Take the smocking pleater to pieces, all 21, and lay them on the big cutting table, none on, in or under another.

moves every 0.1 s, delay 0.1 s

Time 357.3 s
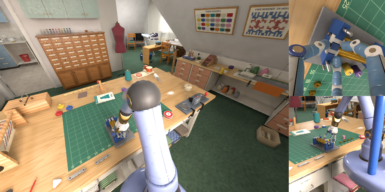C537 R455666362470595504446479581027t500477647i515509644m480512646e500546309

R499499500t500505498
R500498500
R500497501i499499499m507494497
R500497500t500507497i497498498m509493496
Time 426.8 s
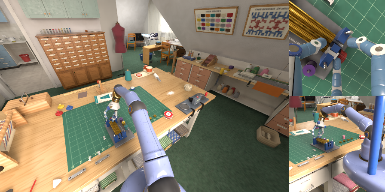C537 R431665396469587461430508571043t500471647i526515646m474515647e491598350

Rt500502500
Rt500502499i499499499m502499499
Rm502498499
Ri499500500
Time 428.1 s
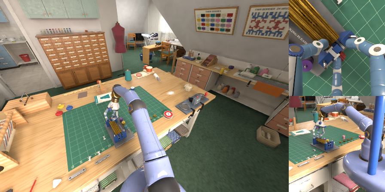C537 R432665395474589463416498554037t500474646i523514646m476515646e492595349

R503499498504489502500
R502499499502493501500
R501499499501497500500
hold
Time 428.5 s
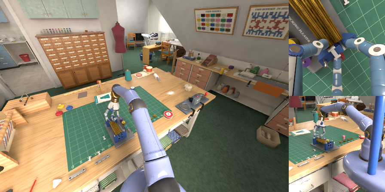C537 R433665394477590464410495544038t500475646i523514646m476515646e492594348

hold
R500500500501500501500t500501500i498499499m503497499
R500500501t500504499i495497498m507495498
R500500501502500501500
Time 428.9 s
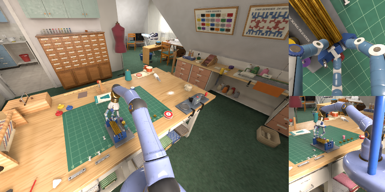C537 R433664394476590464410493544035t500476646i522513645m477514646e492593348

R500501501502500501500t500504499i495497499m507495498
R500500501502500501500
R500500501502500502500t500502500m506496498
Rt500502500i498498500m505496498
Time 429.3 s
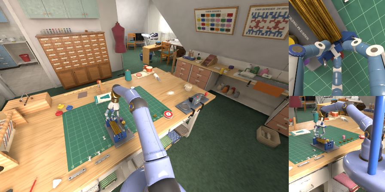C537 R432665395474591467410491544027t500479645i517510644m480513646e494591348

Rt500501500i500500501m503497499
Ri501501501m501498500
hold
Ri501500500m502497499
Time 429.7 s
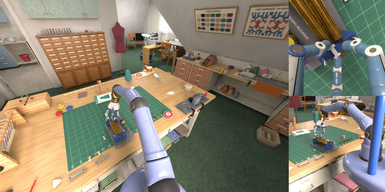C537 R432665395474591467411490544027t500479645i517510645m480513646e494591348

Rt500501500m503497499
R500499500
hold
R500498500
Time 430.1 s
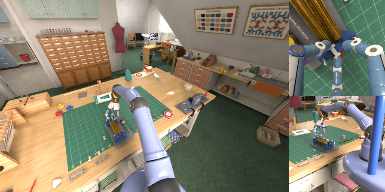C537 R432665395474591467411490544027t500479645i517510645m480512646e494591348

Rt500502500i499500500m503497499
hold
hold
Rt500503499
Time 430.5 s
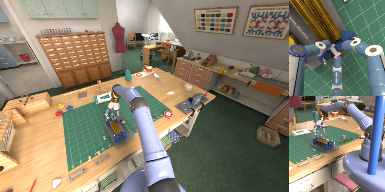C537 R432664395474591467411490544026t500479646i517510645m481512646e494591348

Ri499499500m503496499
R500499500
R500498500
R500497500
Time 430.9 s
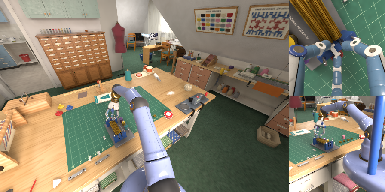C537 R432664395474591467411490544025t500479646i516509645m481512647e494591348

R500496500
R500496500
R500496499
hold
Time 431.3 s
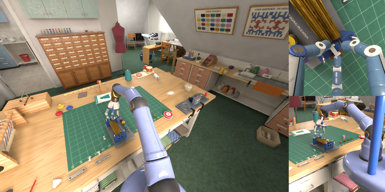C537 R432662395474591468411490544025t500479646i516509645m481512647e494590348

R500499500
hold
hold
R501496500
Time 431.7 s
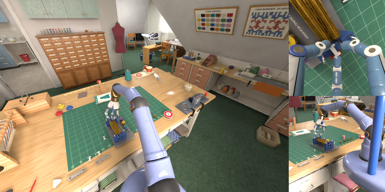C537 R432662395474591467411490544025t500479646i516509645m481512647e494590348

R501491500
R501486500
R500482499
R497480493
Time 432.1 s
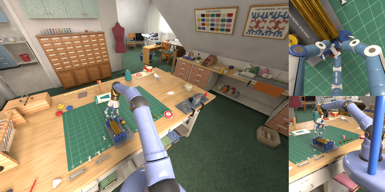C537 R433657395474591468411490544025t500479646i516509645m481512647e494588347

R493481485
R488488475501500500500
R485496468
R484499466501500501500t500504499
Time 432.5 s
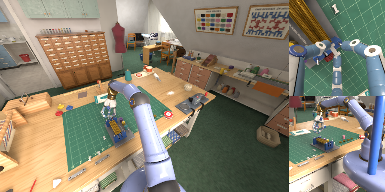C537 R428652385474591469411489544025t500479646i516509645m481512647e495578342

R484500466i498499499m504496498
R484502465t500505498m506495497
R483504465501500501500t500505498i497498499m507494497
R483506466t500506497i497498498e500488490
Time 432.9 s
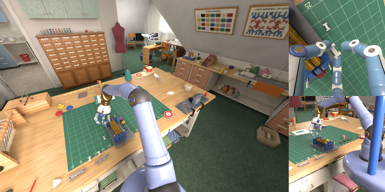C537 R421653371473591470411487543023t500480646i514508644m482512646e495569336

R484508466t500507497i496498498m507492496
R484510467501499501500t500505498i499499499m505493497
R484511467i501501501m504493498
R484512468501500501500i501501500m505493497
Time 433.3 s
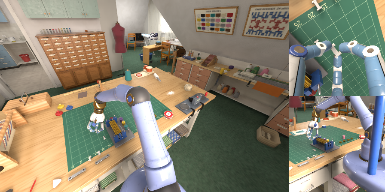C537 R414657356472592471411486543021t500480646i512507643m482513646e494565332

R484513469t500506498i499500500m506492497
R484513468t500505498i499500500m505493497
R484512468501500501500t500506498i499499500m506492497
R484512468t500505498m505493497
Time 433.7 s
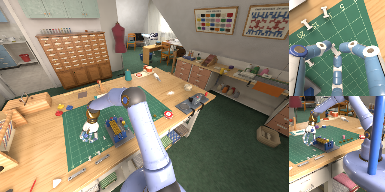C537 R406663342471592472411485543021t500480646i512507643m482512646e489564328

R485513468501500501500i501501500m504493497
R485513467501500501500t500504498i503501501m503494498
R486513466501500501500t500503499i503502502m502494499
R486515467501500501500t500504498i502501501m503494498
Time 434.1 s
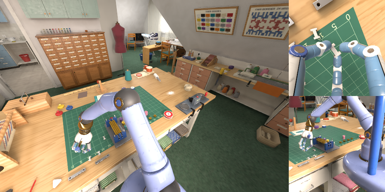C537 R400669328470592474411483542022t500480646i513508644m481512646e483563325

R486518470t500503499m502495499
R490520479t500504498m504494497
R495522487t500505498i499499499m506494497
R498521493t500504498i500500499m505495497
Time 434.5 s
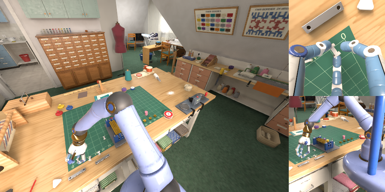C537 R396677319470592474411483542023t500480646i514508644m481512646e476566323

R499516498t500503499i502501501m502496499
R500510500
R500505501
R501502500
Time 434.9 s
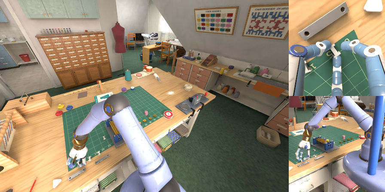C537 R395682318470592474411482542024t500480646i516509645m481512647e474569325

hold
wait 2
Rt500501499m501498499
Rt500501500m500500501
Rt500499500i501501500m499501500
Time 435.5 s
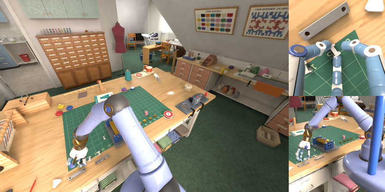C537 R395682318469592474411482542025t500479646i516509645m481512647e474569325

Rt500498500i502501500m498501500
Rt500497500i503502500m497501500
Rt500497500i503502500m496501500
Rt500497500i503502500m495502500
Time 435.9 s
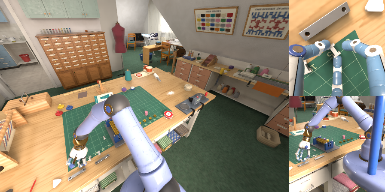C537 R395682318470592474411482542029t500477646i518510645m480513646e474569325

Rm495502500
Rm495502501
Rt500499500m495502501
hold
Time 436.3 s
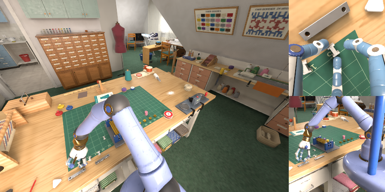C537 R395682318469592474411482542035t500474646i520512645m477515646e474569325

hold
R500494500
R500487500
R500479500501500500500i502501500m500499500
R501473501502499499500t500499500i503501501m502498500
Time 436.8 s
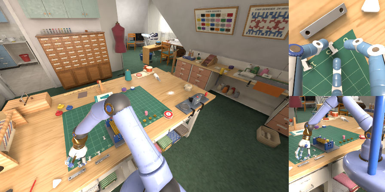C537 R395677318469592475411482542037t500474646i520512645m473516647e476566323

R505474506505495497500i503502501
R508479513508491494500t500499501m502499500
R510486517509489492500
R511492517510489491500
